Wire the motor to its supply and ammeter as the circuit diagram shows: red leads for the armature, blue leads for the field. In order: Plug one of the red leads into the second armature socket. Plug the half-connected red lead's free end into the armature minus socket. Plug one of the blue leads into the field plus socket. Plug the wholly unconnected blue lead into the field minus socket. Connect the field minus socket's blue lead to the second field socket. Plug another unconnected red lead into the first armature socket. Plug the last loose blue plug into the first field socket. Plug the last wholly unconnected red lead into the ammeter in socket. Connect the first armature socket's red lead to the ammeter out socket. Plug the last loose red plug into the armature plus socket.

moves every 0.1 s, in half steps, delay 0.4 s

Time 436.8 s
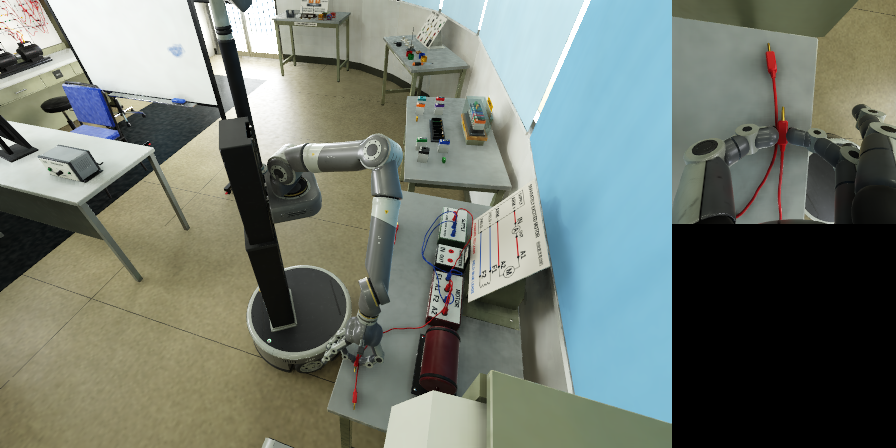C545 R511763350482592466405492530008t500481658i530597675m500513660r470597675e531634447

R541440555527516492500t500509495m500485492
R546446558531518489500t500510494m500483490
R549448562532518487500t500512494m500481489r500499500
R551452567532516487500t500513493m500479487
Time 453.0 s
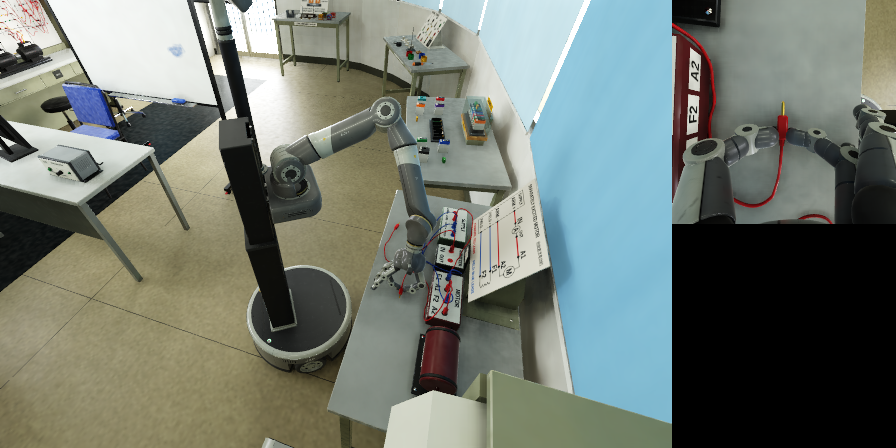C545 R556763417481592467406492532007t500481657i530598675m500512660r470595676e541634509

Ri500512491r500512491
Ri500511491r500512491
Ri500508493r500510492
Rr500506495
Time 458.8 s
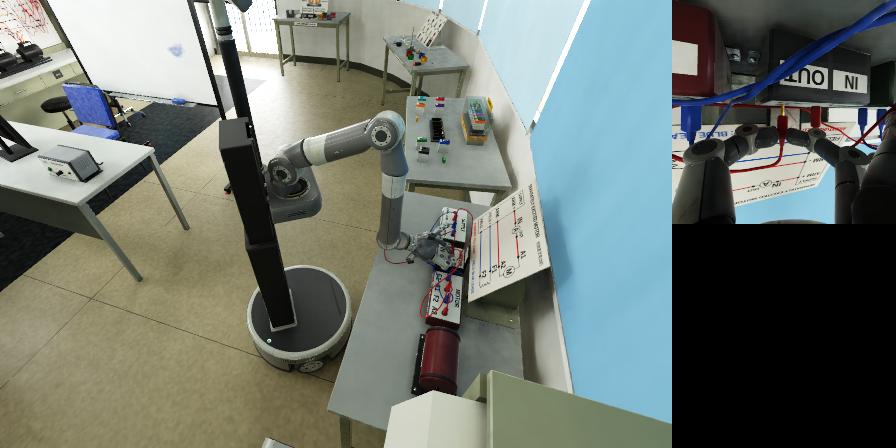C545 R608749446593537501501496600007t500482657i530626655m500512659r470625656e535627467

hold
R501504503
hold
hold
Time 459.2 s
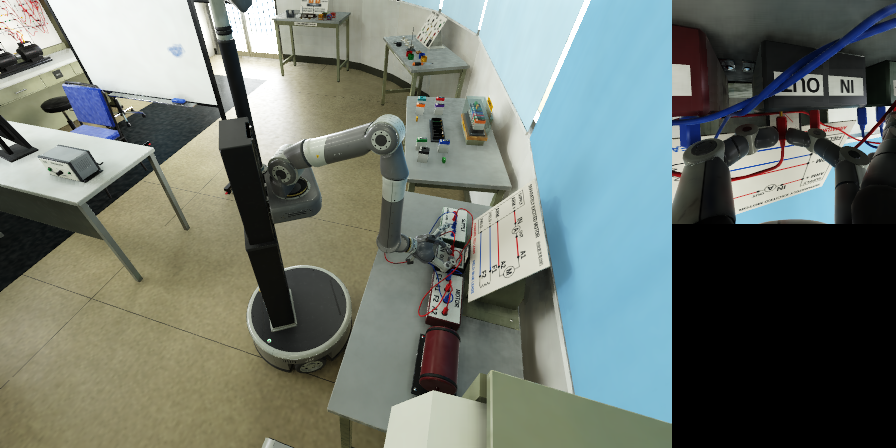C545 R608750446593537503501490599007t500481657i530626655m500512659r470625656e535628465

hold
hold
R501502503t500497501i500499501m500508501
R501498503m500510501
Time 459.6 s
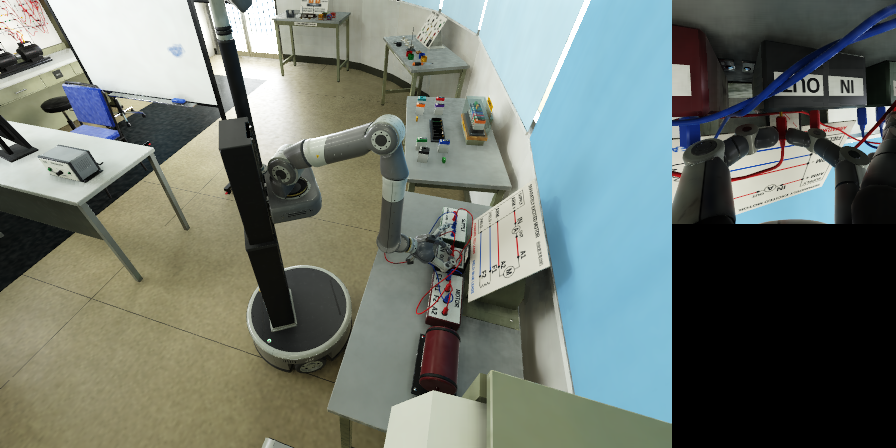C545 R608750446593537503501490600007t500481657i530626655m500512659r470625656e536628465

R504490502t500496502m500510501
R505480503i500499501m500504500
R504478500m500499500
R505482498t500501500
R505490498m500498500
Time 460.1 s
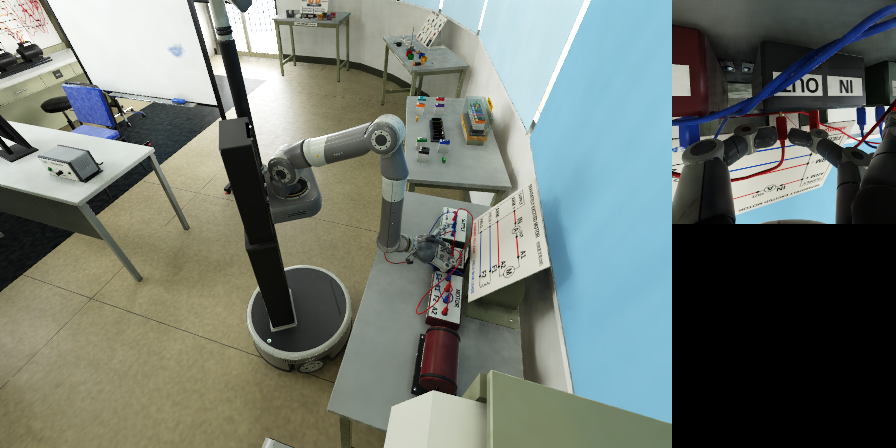C545 R608750447593538503501490599014t500480657i530626656m500517660r470625656e535628465

hold
hold
hold
Rt500505500m500495500
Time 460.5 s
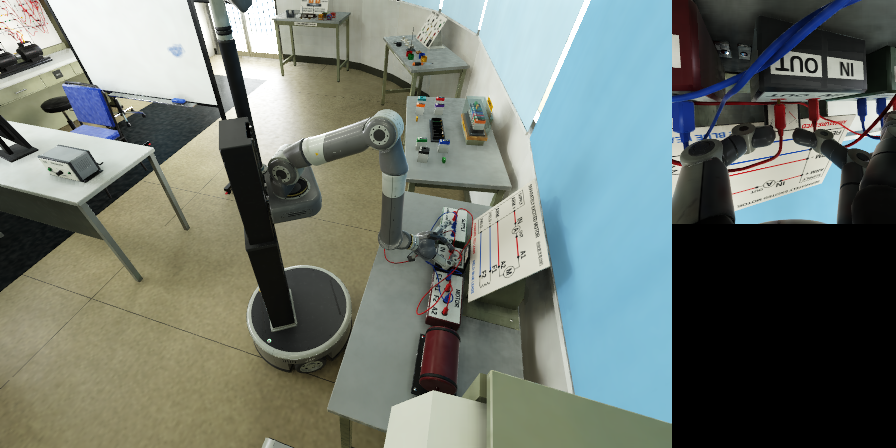C545 R610746447593538503501490599019t500477658i530625657m500520660r470625656e534625466

hold
Rm500495500
Rt500504500m500495500
Rt500504500m500495500
Rt500504499m500495500
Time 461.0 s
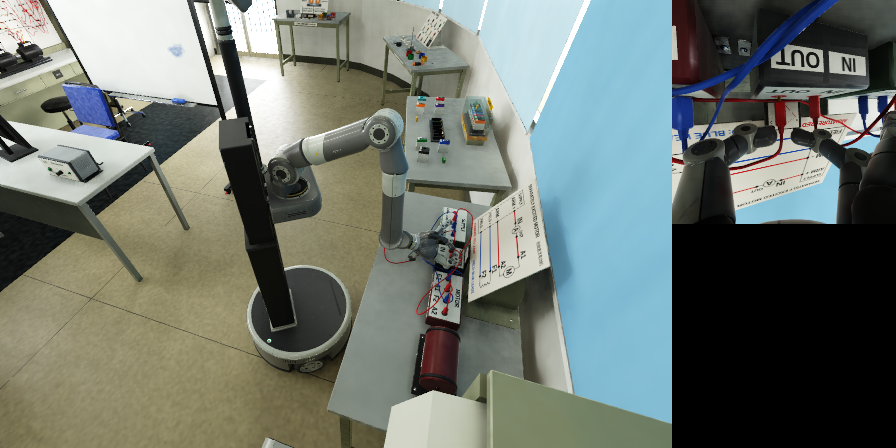C545 R610746447593538503501490599013t500481658i530625657m500517660r470625656e534624466

R501500503t500505499m500495500
Rt500505499m500495500
R499502502t500502499m500495500
R499508502t500503498m500496498r500499501
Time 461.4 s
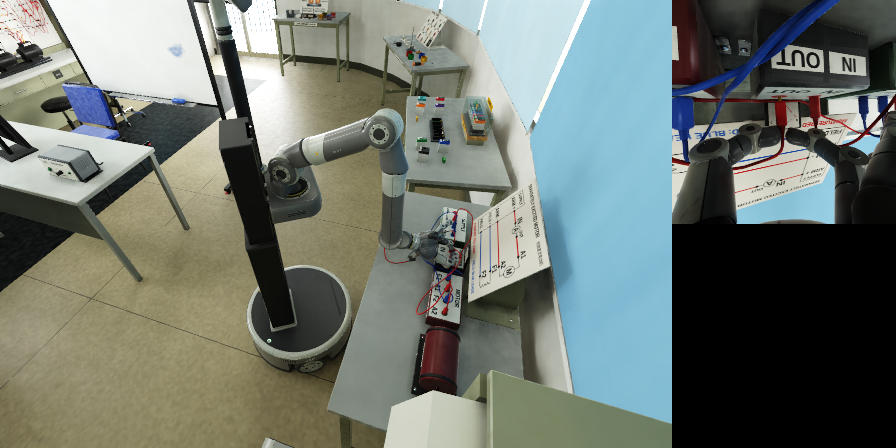C545 R610746447593538503501490599003t500485659i530625657m500511660r470625656e534624466

R499514502t500508495i500495505m500488493r500495504
R499518502t500514491i500493506m500481487r500493506
R499522502t500515490i500493506m500478485r500492506
R498524504t500515491i500492506r500492506
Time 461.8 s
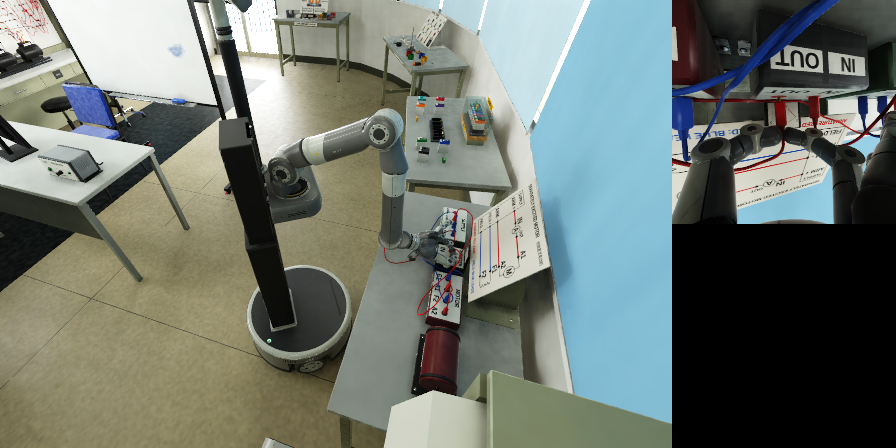C545 R610746447593537503501490599000t500486659i530625657m500509661r470625656e534624467

R498524504i500492506r500492506
Ri500492506r500492505
Rt500513493i500492505m500482489r500492505
Ri500492505r500492505
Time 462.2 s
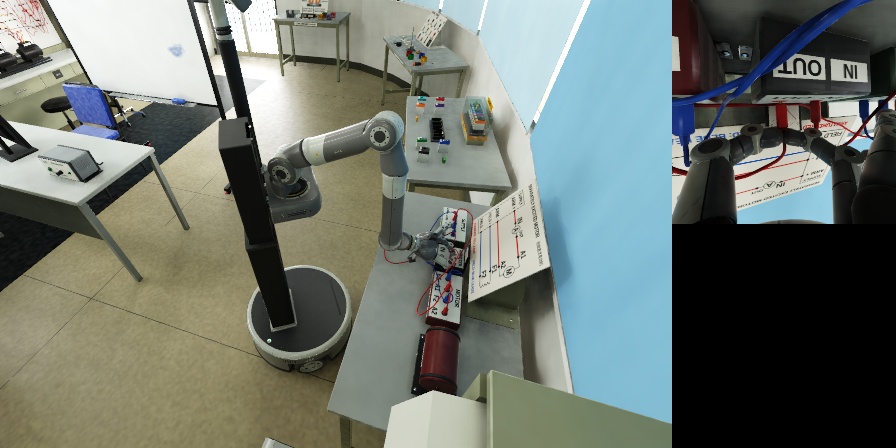C545 R610748446593537503500490600000t500487657i530618663m500507659r470617663e535626466

Ri500493504r500492504
Ri500493504r500492504
R496516507r500494503
R496508507t500507496i500503498m500490494r500503499
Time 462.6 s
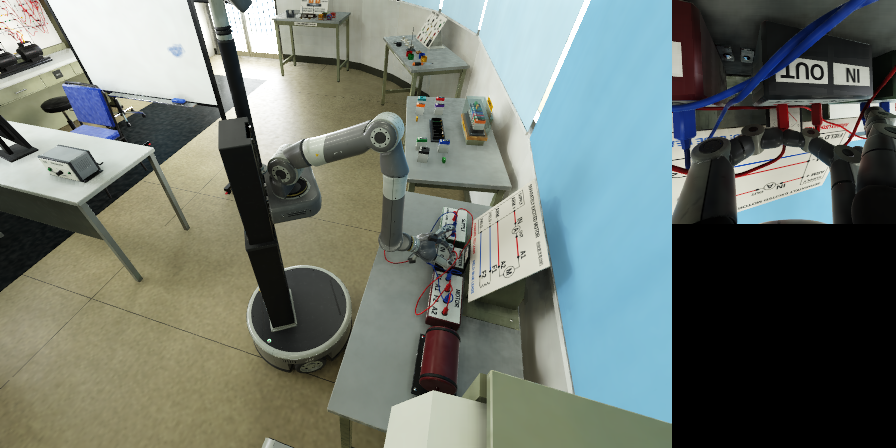C545 R610748446593537503500491600000t500488656i530608670m500505657r470608669e535627466

R494500508t500495500i500515490m500506500r500516491
R487498507t500488501i500520486m500517502r500522486
R480496503t500487502i500517488m500519502r500519487
R471492496t500489501i500515487m500514502r500511491
